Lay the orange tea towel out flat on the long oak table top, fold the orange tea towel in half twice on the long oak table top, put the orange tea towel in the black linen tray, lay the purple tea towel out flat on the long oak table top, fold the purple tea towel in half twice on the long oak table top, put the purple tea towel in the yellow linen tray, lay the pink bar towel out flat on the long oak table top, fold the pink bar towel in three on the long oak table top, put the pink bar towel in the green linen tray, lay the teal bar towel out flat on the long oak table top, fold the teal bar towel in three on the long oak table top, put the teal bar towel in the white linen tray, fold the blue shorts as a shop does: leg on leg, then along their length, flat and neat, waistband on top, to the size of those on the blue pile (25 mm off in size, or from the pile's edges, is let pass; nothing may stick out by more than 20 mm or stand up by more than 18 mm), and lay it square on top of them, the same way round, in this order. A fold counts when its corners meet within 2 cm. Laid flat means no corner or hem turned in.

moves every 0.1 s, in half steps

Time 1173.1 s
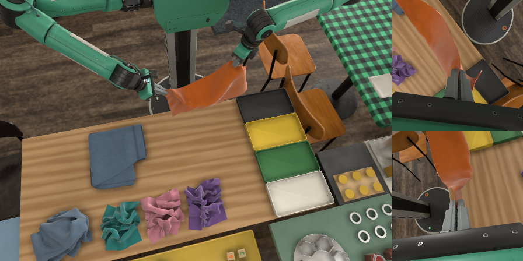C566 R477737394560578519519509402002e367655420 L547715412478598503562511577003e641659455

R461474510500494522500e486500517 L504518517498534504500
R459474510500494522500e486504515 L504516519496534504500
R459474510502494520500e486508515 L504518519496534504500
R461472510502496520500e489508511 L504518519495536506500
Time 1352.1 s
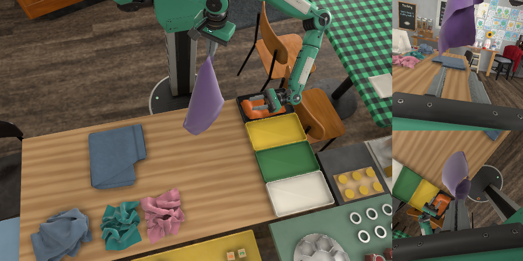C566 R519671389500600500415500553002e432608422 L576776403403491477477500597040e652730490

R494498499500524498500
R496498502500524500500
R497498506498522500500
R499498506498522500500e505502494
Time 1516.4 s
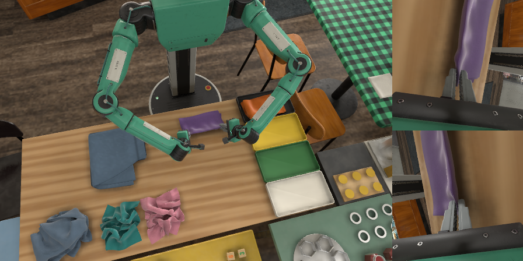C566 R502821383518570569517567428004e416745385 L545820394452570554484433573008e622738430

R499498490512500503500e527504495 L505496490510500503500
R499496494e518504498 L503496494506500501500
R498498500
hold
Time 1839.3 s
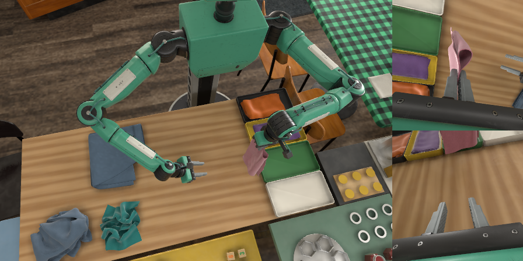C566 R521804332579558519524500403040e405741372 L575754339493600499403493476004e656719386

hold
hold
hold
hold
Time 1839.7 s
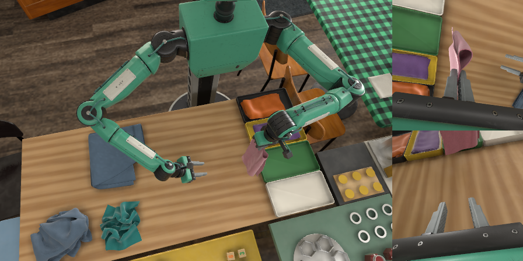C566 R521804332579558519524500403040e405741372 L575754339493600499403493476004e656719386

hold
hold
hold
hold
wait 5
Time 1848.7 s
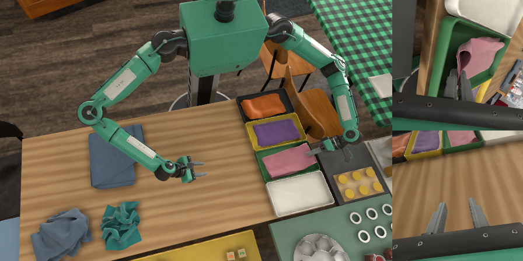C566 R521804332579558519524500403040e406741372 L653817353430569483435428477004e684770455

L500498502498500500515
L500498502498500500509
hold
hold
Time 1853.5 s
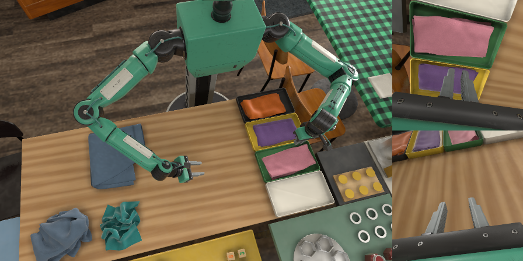C566 R516804332579558519524500403040e401741372 L624779355493600498403493476013e680752428

B489459501
B486451501
B484445500
B483439501
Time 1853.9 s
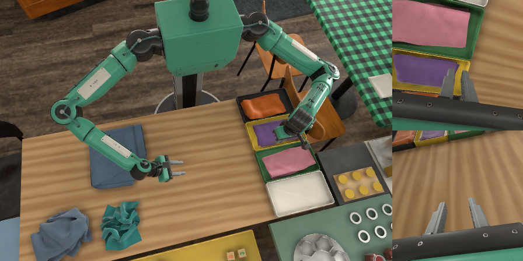C566 R493804333579558519524500403040e380741373 L601779356493600498403493476013e659752429

B482436501
B482435501
B482436500
B483440501
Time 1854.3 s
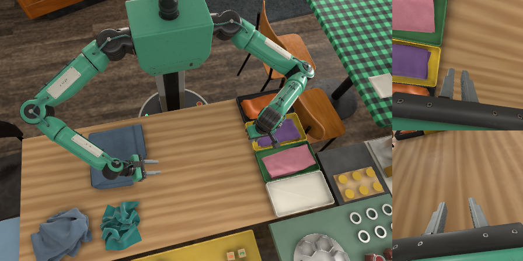C566 R464804334579558520524500403040e352741373 L571779357494600498403493476013e630752431

B484445501
B486451501
B489459500
B492469500
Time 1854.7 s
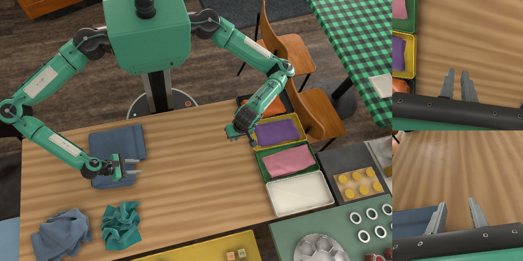C566 R444804334579557520524500403040e330741374 L551779358494600498403493476013e608752432

B494479500
B497490500
hold
hold
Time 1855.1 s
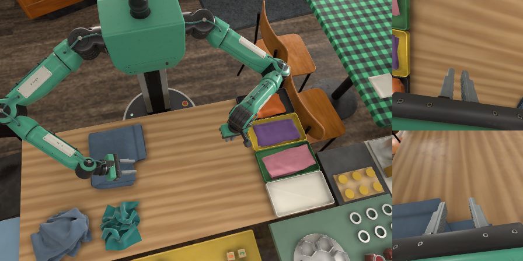C566 R440804334579558520524500403040e324741374 L548779358493600498403493476013e603752432

hold
hold
hold
L500498502
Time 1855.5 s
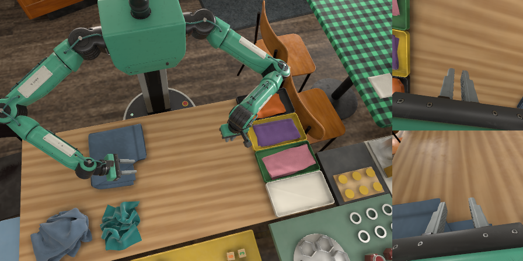C566 R440804334579558520524500403040e324741374 L547779358494600498403493476013e603752432

R502498502 L500500496496498500500
L497502488492496499500
L494502479488494499500e499496494
L491502471484492498500e501490494
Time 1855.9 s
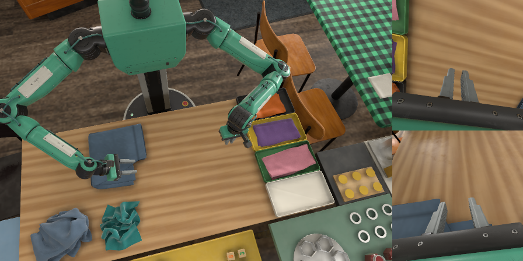C566 R440804334579558520524500403040e324741374 L547780354494599491404492473013e603752431

L490502463478490500500e501490494
L488502455474490499500e501492494
L487498448470490501500e501490492
L482494442466490501500e501486492
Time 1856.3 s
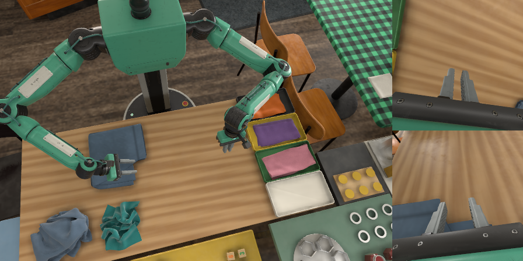C566 R440804334579558520524500403040e324741374 L544780344496596472406486468013e603749430

L480490438462490502500e501486492
L474484435457492504500e501484492
L468480435455496508500e501484494
L460470436453500509500e501482492
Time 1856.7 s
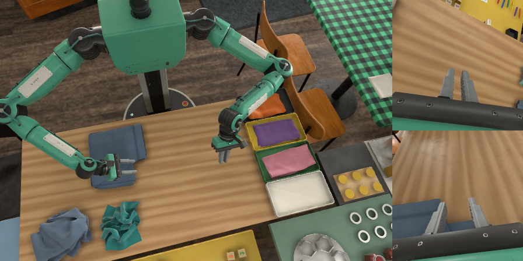C566 R440804334579558520524500403040e324741374 L538777329494582444409473470013e603746429

L454464441451506511500e503482492
L445458448450512513500e503482494
L434454459450518515500e503478494
L422452474452526517500e503476494
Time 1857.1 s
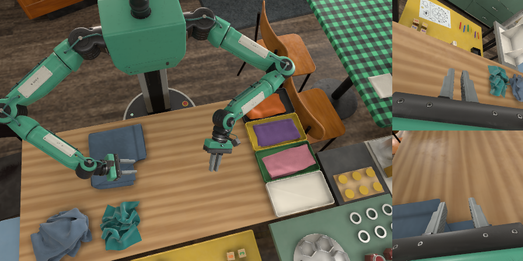C566 R440804334579558520524500403040e324741374 L525768319480556420410457492013e604741427

L412454493456534520500e503478494
L404458513462540520500e503476494
L396464534466548519500e503474494
L396470556472554517500e501474494
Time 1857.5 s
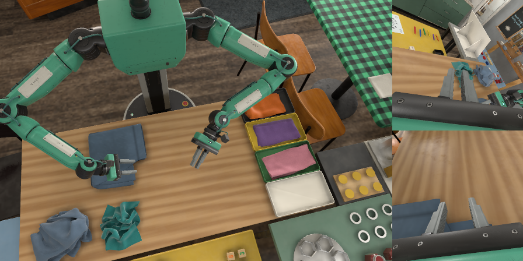C566 R440804334579558520524500403040e324741374 L504760322449530419421448531013e604736426

L398476576477560514500e502474496
L407478591481566510500e502472496
L420482603483568504500e502470496
L435486610486570497500e502468496
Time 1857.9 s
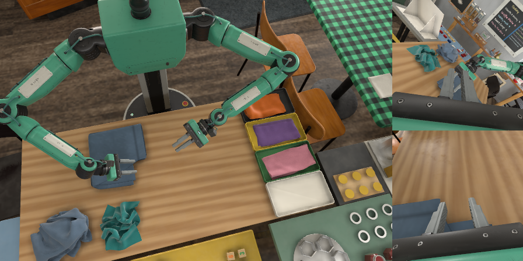C566 R440804334579558520524500403040e324741374 L486756342416517449448451570013e605730425

L453494614487570487500e500468496
L475506608488568477500e500466496
L496516600489564467500e500470498
Re502502498 L518528584490556459500e498472496
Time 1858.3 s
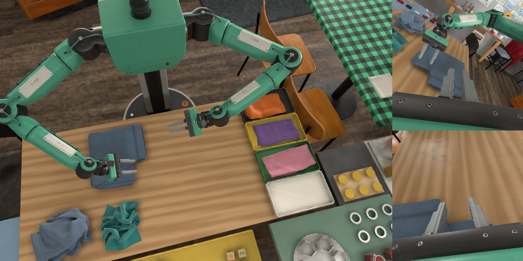C566 R440804334579558520524500403040e324742374 L482758364406532491479464591013e605723425

L538536566491548451500e498472496
L556540548493540447500e498474496
L571544531494532443500e498478498
L583542516494524439500e500474498
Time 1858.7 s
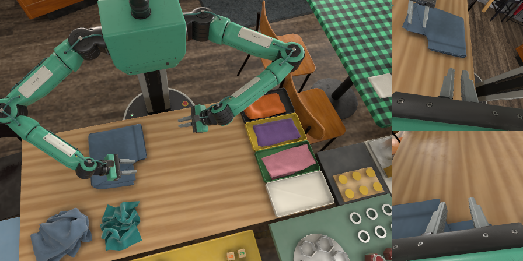C566 R440805334579558520524500403040e324741374 L494768373426566512493475596013e605717426

L590536505494516439500e498478498
L593524493492508441500e498476498
L596520487492502443500e496482498
L592506481491498447500e494478495
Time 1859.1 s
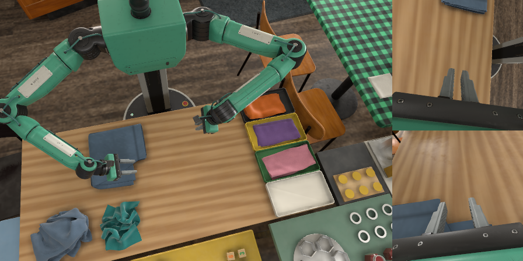C566 R440804334579558520524500403040e324741374 L514773371459591510489484598013e606713426

L586502480491496451500e494484495
L578494480492494455500e496484496
L568490483492492463500e496488496
L558486486493492469500e498490498
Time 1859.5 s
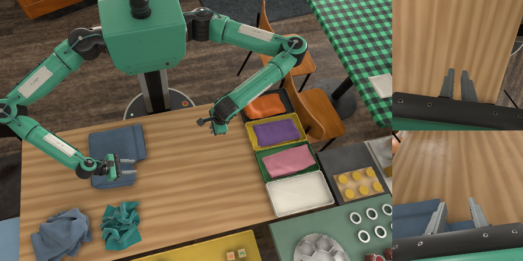C566 R440804334579558520524500403040e324741374 L530772366488599504480494598013e605710427

L547488489492494475500e498492498
L533490491494496481500e496496496
L521490494497496488500
L510494499499498494500
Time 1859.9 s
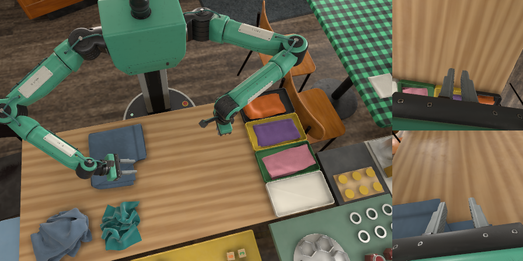C566 R440804334579558520524500403040e324742374 L536770364500600500477500597013e605708427

hold
hold
L500500502
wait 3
L500500504
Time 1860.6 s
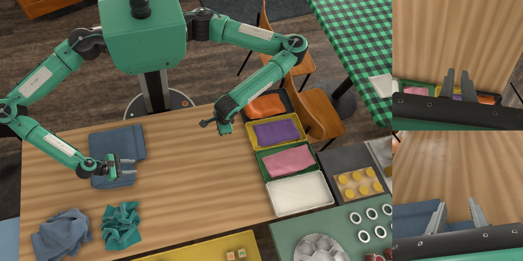C566 R440804334579558520524500403040e324741374 L536770364500600500477500597013e605708427

hold
hold
L500498502
R496490496496496504540
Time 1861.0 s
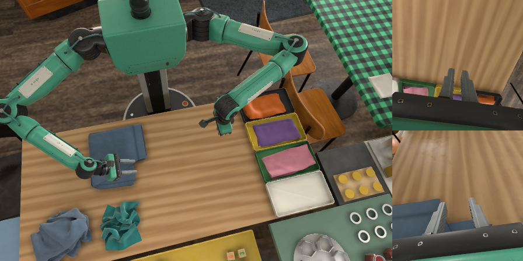C566 R440804334579558520525500403040e324741374 L536770364500600500477500597013e605708427

R492478481487486511540
R487470471480480516540
R485468468478480518537
R483468468478480518500
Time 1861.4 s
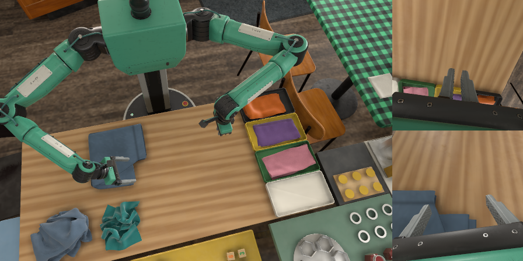C566 R437798328569569521538490408100e326737371 L536770364500600500477500597013e605708427

R483468470478478518500
R485468468478478518500
R485468466478480518500
R485466466478480518500
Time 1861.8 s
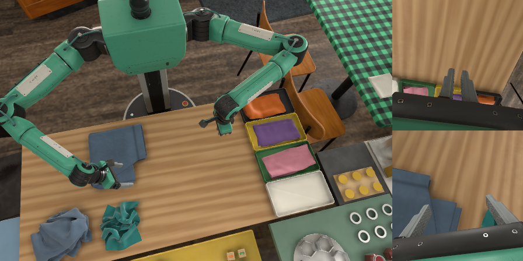C566 R434792321556581519554482418100e330731367 L536770364500600500477500597013e605708427

R485464466478480518500
R485464466478478518500e526466476
R485464466480478518500 Le498502496
R487464467478480518500
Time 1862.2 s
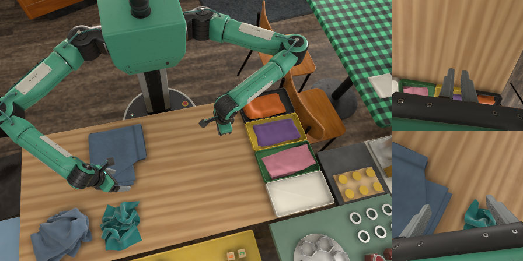C566 R430784313542590513569478431100e334724363 L536770364500600500477500597013e605708427

R485468466478480520500
R487468467482478516500
R489478467487474513500
R491484465491472511500
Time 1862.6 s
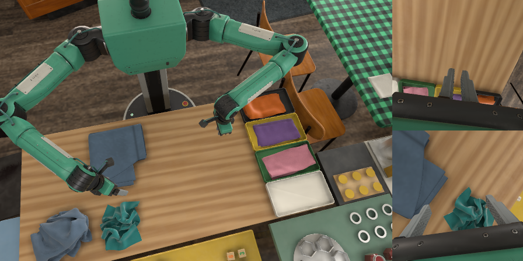C566 R428779305530595508582479447100e338720359 L536770364500600500477500597013e605708427

R493486467491470511500
R493486467491470511500e534484479
R491484467491470513500
R491484467491472511500
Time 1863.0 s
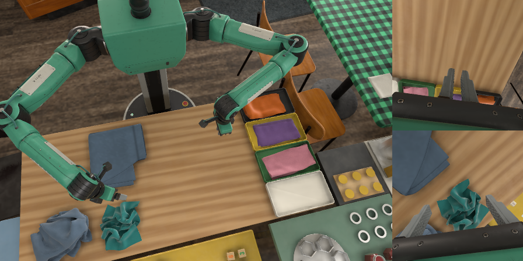C566 R426776297519598508593484468100e345717355 L536770364500600500477500597013e605708427

R491486467493472511500
R491484465493470511500
R493484465491470511500
R493486467491470511500
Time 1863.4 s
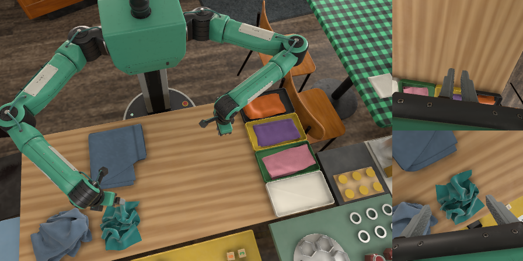C566 R425773290510599506599491490100e351715352 L536770364500600500477500597013e605708427

R491486467491470511500
R491484465491472511500
R493484465491472511500
R495488473493478509500
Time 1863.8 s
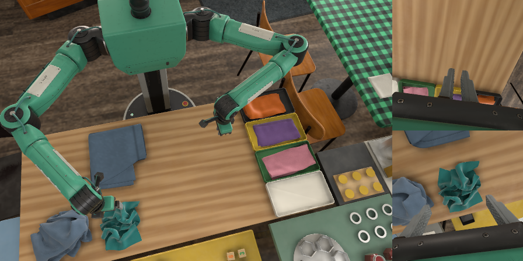C566 R423770282501600501599499512100e357713349 L536770364500600500477500597013e605708427

hold
hold
hold
hold
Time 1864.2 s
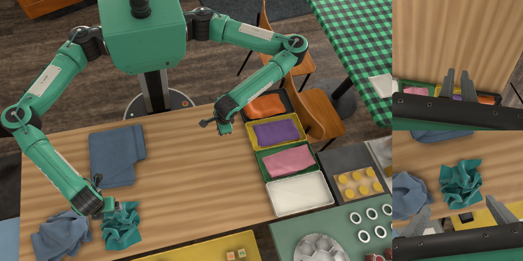C566 R423770281500600500599500514100e358712349 L536770364500600500477500597013e605708427

R490496517502510496493 L477506484498486500517
R483494532505520492500 L457512468496470502500
R476494540507526491493 L445514462494464501500
R474496540507526491500 L447514465494466501500
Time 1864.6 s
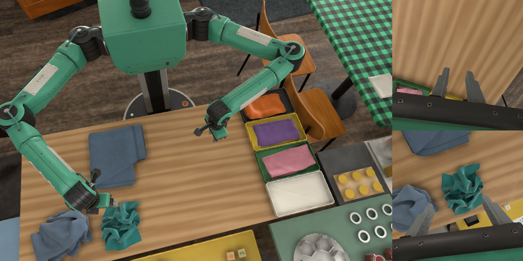C566 R419769287505600503600495499087e352713351 L528773358499600497457502590030e601709419

R476496540507526489493 L447516465494466501500
R478496540507526489500 L449514463492464501500
R480494540507526491493 L450516461492464501500
R480494538507526491500 L449518463494466501500
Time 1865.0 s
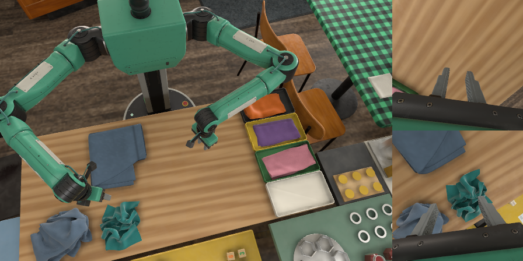C566 R415769295514599506597488480073e342714357 L517777349500600492435506576030e593710408

R480496538509526491493 L451516463494466503500
R480498538509526491500 L451514463492466503500
R480496540507524491493 L451514463494466501500
R480494540507524489500 L451516465494466501500e450504455
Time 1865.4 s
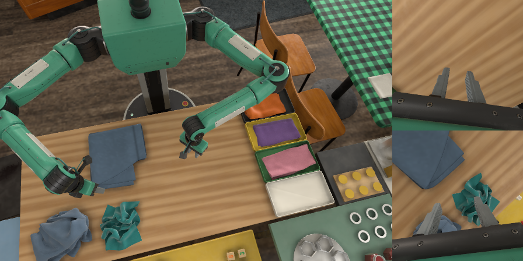C566 R410768303522597508590483461059e332716363 L506780341501599489418507557030e584712398

R480494540507526489493 L451514465492466501500
R480494540507526491500 L449514463492466501500
R480492538507526491493 L449514463494466503500
R480494538509526491500 L453518465494466503500
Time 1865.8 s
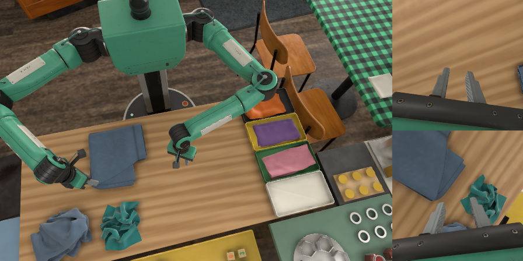C566 R405768311531595508579479443045e323718372 L495784332503599484406508533030e573714389

R487496531509522493497 L459518466497472512500
R493496525511518495500 L465520468500478522500
R500498524511518495500 L469522469501480526500
R498498522511518495500 L467524469499480528500
